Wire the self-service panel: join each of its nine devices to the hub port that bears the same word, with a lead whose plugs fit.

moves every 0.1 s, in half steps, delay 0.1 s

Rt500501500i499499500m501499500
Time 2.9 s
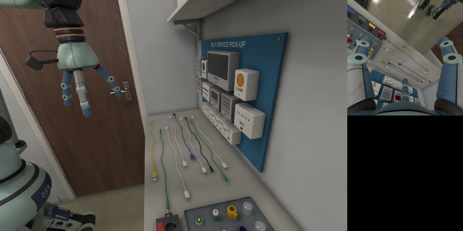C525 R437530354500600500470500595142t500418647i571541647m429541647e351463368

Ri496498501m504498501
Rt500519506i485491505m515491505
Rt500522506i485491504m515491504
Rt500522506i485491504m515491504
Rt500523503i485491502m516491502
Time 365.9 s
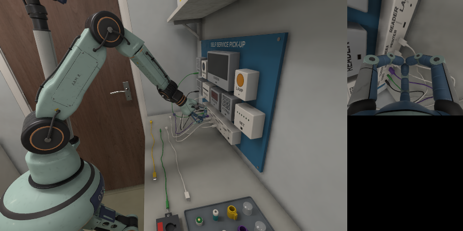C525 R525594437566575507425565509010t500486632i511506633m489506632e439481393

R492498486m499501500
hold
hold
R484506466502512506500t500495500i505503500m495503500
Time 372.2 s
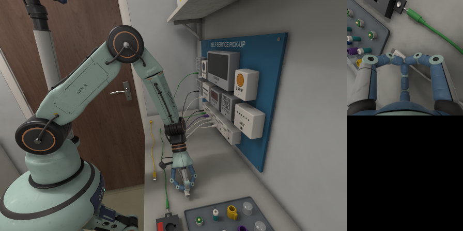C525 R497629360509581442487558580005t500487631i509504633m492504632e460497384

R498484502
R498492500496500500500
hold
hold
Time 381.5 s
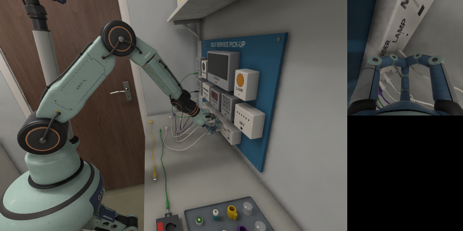C525 R540606428565576509425565488000t500494630i508505634m493504634e452492393

R506500500t500505496i482490487m518490486
R502500498i483491487m517490486
R500500498t500505496m517491487
R500498498t500505496i484492488
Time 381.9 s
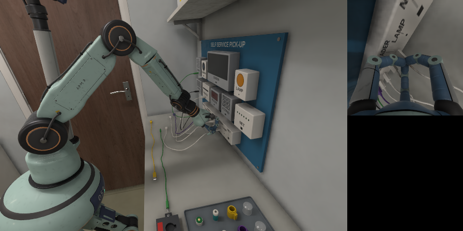C525 R540606427565575509426566487000t500493631i508503634m493503634e452492393

R498498500m516492487
R496498500m516492488
hold
hold
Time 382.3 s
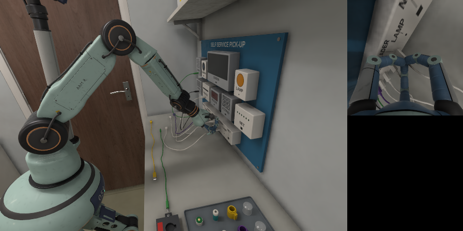C525 R540606427565575509426566488000t500492631i508502635m493502635e452491393

Rt500506496
hold
Rt500505496i486495489m514494489
Rt500500498i493499493m507499493
Rt500495501i501504497m498504497
Rt500494501i504505498m495505498
Ri504506499m495505499
Ri504504500
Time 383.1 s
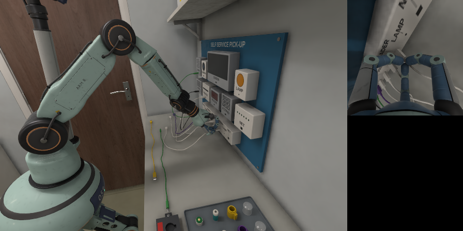C525 R539605427565575509426566488010t500486632i511506632m489506632e452491393

Ri502501500
hold
R498496498
R492490496
R484484494
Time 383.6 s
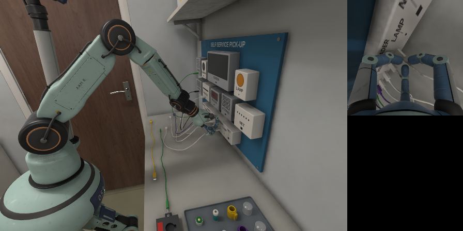C525 R539605427565575509426566488014t500486632i513508632m487508633e451490392

R476478492
R472474488
R470472486
R478478490
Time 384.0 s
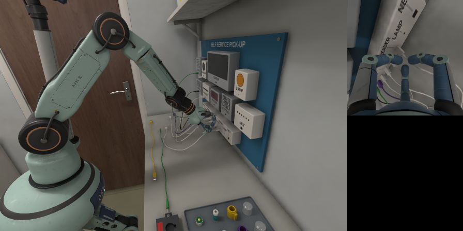C525 R534600425566575509426566488014t500486632i513508632m487508633e447486390

R490490496
hold
hold
hold
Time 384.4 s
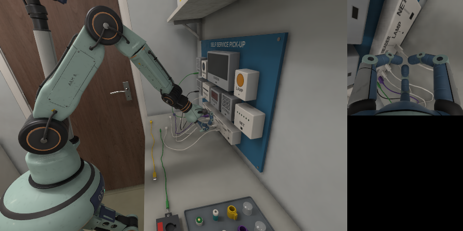C525 R532598424565575509426566488014t500486632i513508632m487508633e444483389

B500498500
B500492500
R500500498 B500484500
B500476500
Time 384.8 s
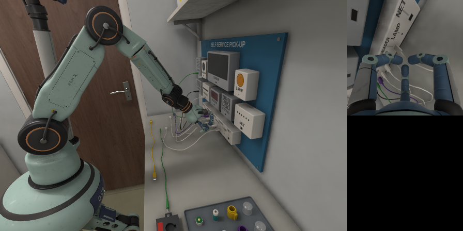C525 R532598421565575509426566487014t500486632i513508632m487508633e445483385

B500472500
B500471500
B500473500
B500478500
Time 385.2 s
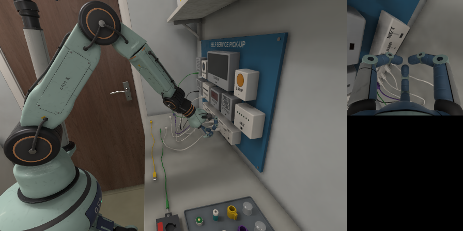C525 R534597408565575509426566488014t500486632i513508632m487508633e447483373

B500484500
hold
hold
hold
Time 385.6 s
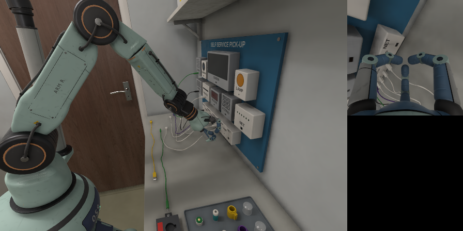C525 R535597404565575509426566488014t500486632i513508632m487508633e448483369

hold
hold
hold
hold
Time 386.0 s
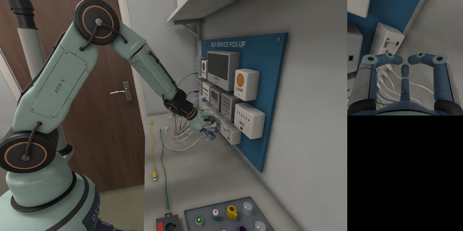C525 R535598404565575509426566488014t500486632i513508632m487508633e448483369

R488496490504506502500t500496500i503502500m497502500
R474494476506514504500t500492500i507504500m493504500
R460494464510524508500
R452496457512530510500m496502500
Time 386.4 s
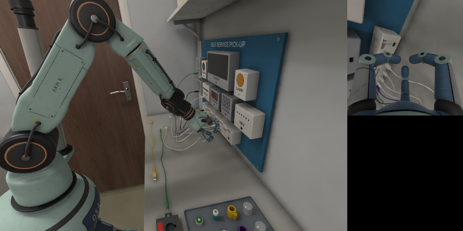C525 R530596400564577506423564499026t500479632i518511632m482511633e444480367

R451502455512532510500
R451508453512532512500
R451512453510534512500
R453516453508534512500
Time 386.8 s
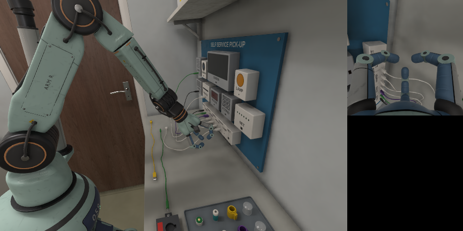C525 R520597390559581499421558521029t500478632i520512632m480511633e441476364

R456520456508532512500
R454524457508534512500
R456526458506534510500
R456528458506534512500
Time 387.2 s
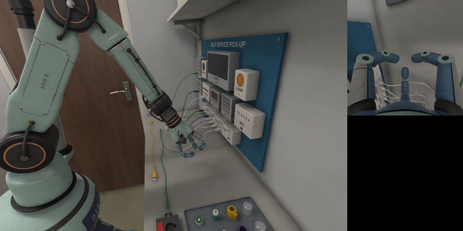C525 R509603379550586490426548547029t500478632i520512632m480511633e439474362

R458526458506534512500
R457526454504534510500
R457524452504536510500
R459522454504536510500
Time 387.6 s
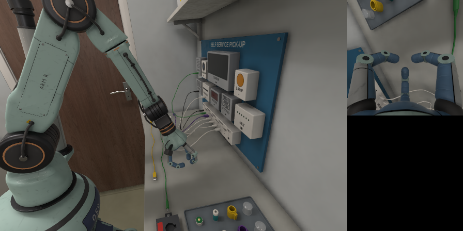C525 R500608370540590483436541564029t500478632i520512632m480511633e439475361

R460522456502536508500
R458522458502536508500
R460518462502534508500
R460518460502536508500
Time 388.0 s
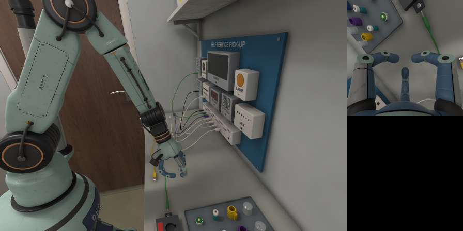C525 R490613359527593475456535582029t500478632i520512632m480511633e441475359

R464516464502536508500
R466518468500534506500
R466530472500534508500
R470544476498534510500
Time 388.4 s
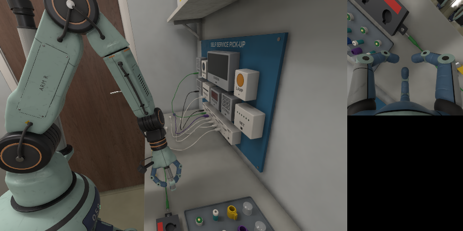C525 R482618352515594470478533592029t500478632i520512632m480511633e444477358

R480550484498524512500
R488546492498514510500
R496526498498506506500
R498508498
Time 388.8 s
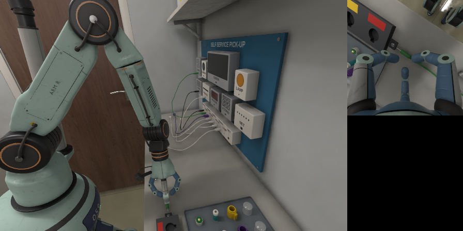C525 R479626349505594467488533594029t500478632i520512632m480511633e451483360

R498500500500500500500
R500500500
R500502500
R500512500
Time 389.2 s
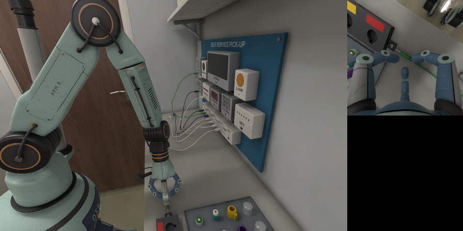C525 R478627349504594467488533594029t500478632i520512632m480511633e453484360

R498524502
R498522502
R500516502
R500510502
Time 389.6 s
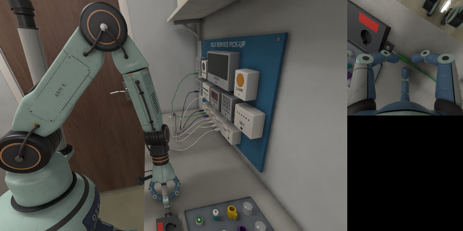C525 R478631349504594467488533593029t500478632i520512632m480511633e456488362

R500508500
R500504500
R500502500
hold
hold
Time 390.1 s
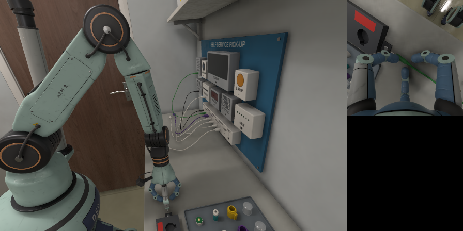C525 R478632349504594467488533594029t500478632i520511632m480511632e457489362

R500502500t500505500i496498500m504498500
R502504500
R502506500t500505500m504498500
R502508502t500503501i496498500m504498500
Ri496498500m504498500
